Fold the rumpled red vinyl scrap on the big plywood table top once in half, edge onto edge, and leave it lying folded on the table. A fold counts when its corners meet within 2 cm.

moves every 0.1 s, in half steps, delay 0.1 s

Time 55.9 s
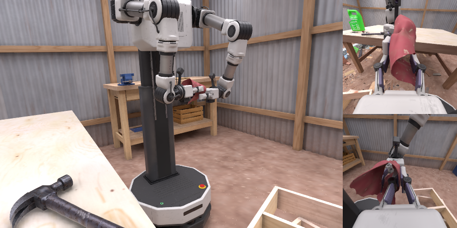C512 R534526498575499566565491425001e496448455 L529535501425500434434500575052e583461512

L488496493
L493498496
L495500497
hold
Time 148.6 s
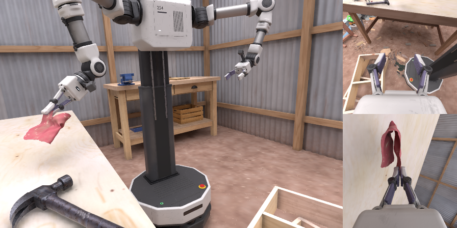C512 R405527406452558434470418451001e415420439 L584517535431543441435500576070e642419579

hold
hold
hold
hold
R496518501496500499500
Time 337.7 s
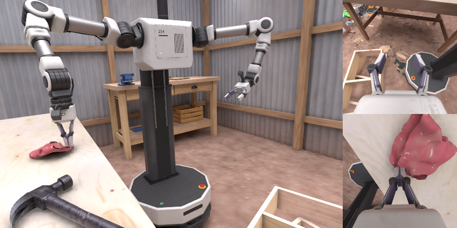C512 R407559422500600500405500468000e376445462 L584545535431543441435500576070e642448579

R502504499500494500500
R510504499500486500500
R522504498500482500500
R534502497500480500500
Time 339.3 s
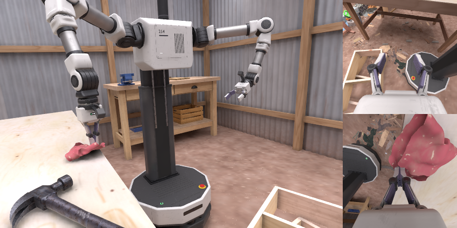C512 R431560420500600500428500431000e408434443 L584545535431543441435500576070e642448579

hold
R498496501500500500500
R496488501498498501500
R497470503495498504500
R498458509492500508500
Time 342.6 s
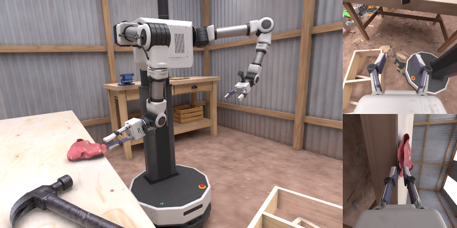C512 R443560421429521432485402485016e487472447 L584545535431543441435500576070e642447579

R490502493
hold
hold
R498500501500500500495
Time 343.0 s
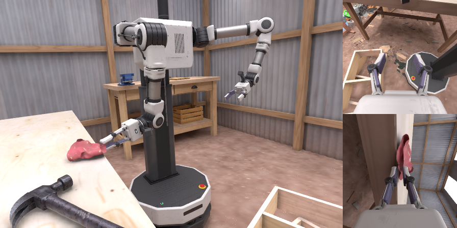C512 R442560419429521432485402486013e485472446 L584545535431543441435500576070e642448579

hold
R498500499
R498500499500500500495
hold
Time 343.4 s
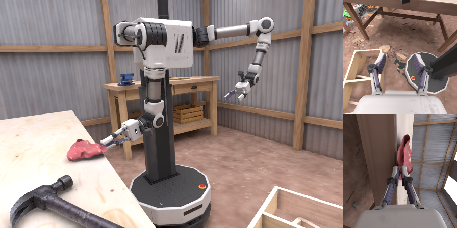C512 R442560418429521432485402486007e484472446 L584545535431543441435500576070e642448579

hold
hold
hold
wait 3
R496496501507500494500
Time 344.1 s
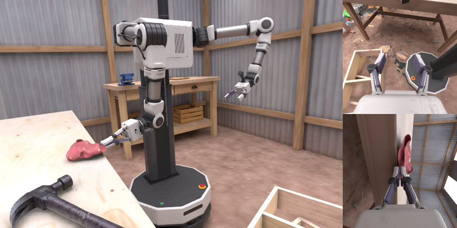C512 R442560418429521432485402486001e484472446 L584545535431543441435500576070e642448579

R494490502513502486500
R487488504517508481500
R481492505519516478500
R472496506518520476500
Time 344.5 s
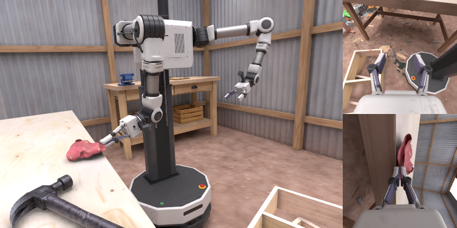C512 R441559419430532436476405478001e482464444 L584545535431543441435500576070e642448579

R466498505518522476500
R462500504516524477500
R459502503514526477500
R457502504513526478500
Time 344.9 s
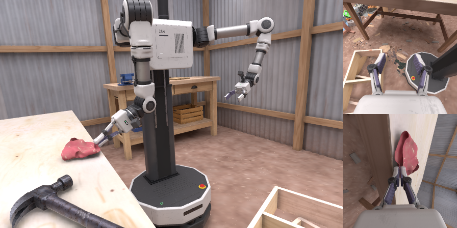C512 R434558420428551453457414472001e472452440 L584545535431543441435500576070e642448579

R457502502512524476500
R459502501513522473500
R463500502511518472500
R473498501510512470500
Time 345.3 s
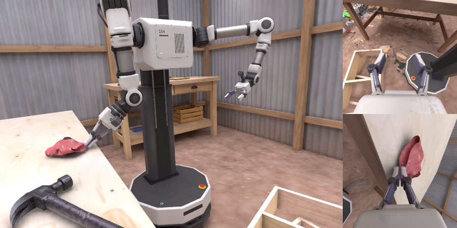C512 R425559420432568472437427474001e455444436 L584545535431543441435500576070e642448579

R484500500512508468500
R489500499513504465500
R491500498511500466500
R494502500511500466500
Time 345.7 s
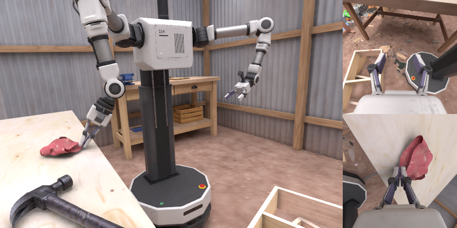C512 R422559420449584483421446473001e434437437 L584545535431543441435500576070e642448579

R494502500511500466500
R493502498511500466500
R493502498509500466500
R496502499505500480500
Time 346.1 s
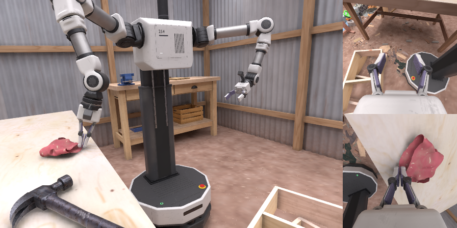C512 R421559420472595491410470469001e413434442 L584545535431543441435500576070e642448579

R498502499502500493500
hold
R498500501
hold
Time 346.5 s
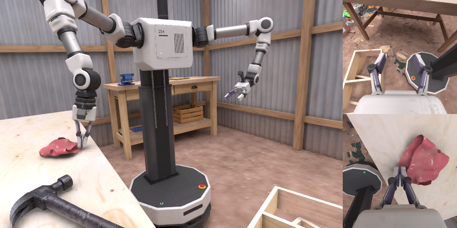C512 R420559419480598493408479468001e407434444 L584545535431543441435500576070e642448579

R496502501501500498500
R494502502505500488500
R494502500508502477500
R494502500510502470500
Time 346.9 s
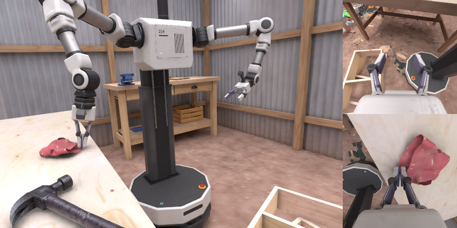C512 R420559420483598495407483468001e404435445 L584545535431543441435500576070e642448579

R491502498511500466500
R493502498511500464500
R494504500511500464500
R494504500511500466500
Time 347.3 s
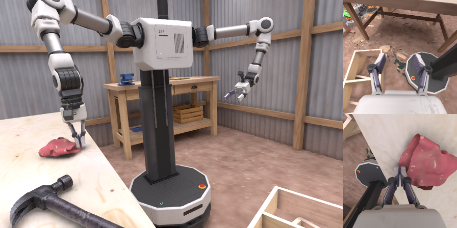C512 R419559419507600503405508468001e391438452 L584545535431543441435500576070e642448579

R493502498510500468500
R493502498510500470500
R496502499509500473500
R498504499505500482500
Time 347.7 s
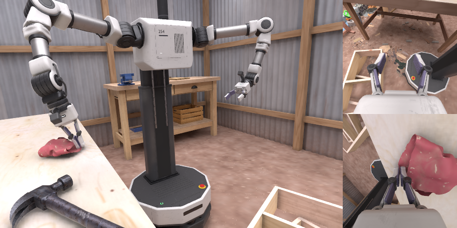C512 R418559419530595511410532470001e385443455 L584545535431543441435500576070e642448579

R498504501501500496500
R499502502498500507500
R499500502494500516500
R499500502492500525500
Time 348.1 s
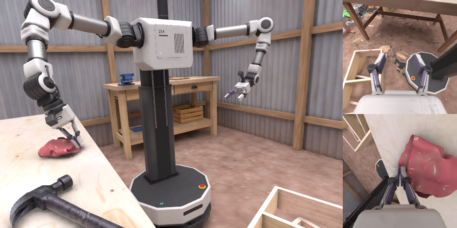C512 R418559419535593512412537470001e385444455 L584545535431543441435500576070e642448579

R498500501492500529500
R493500498490500532500
R484500494488500532500
R477500492488500532500
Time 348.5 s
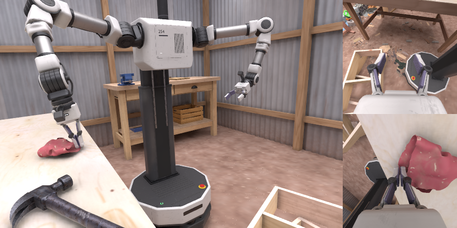C512 R418558419515599506406516469001e386440454 L584545535431543441435500576070e642448579

R471500492488500532500
R468500490490500532500
R468500490490500532500
R473500491488500532500
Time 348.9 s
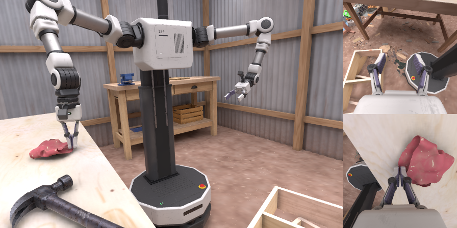C512 R412558417492600497406492468001e391438452 L584545535431543441435500576070e642448579

R475500490488500532500
R482500495489500534500
R489500497490500532510
R496500499493500519500
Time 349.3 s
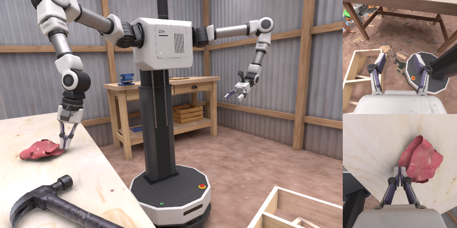C512 R407558415468594489411466470001e401437446 L584545535431543441435500576070e642448579

R501500502
R501500504
R501498502
R502494501
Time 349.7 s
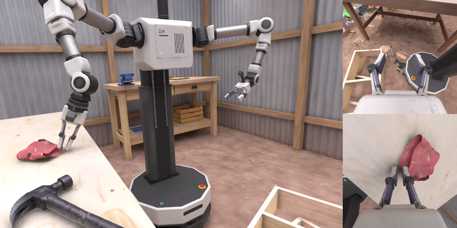C512 R407558415461591486414458471012e406436444 L584545535431543441435500576070e642448580

R504490501
R505484503
R507478504500500500504
R510470506
